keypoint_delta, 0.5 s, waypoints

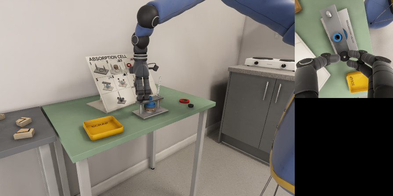R -29 272 776, 0 100 0, 28 0 -96, 18, tips 0 -21 158, 15 20 161, -15 19 161. Base. Camera 359, 0 33 94, 100 -1 0

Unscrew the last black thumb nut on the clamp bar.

R499500499488500471512500531t500511494i500489495m500489495 B500500500
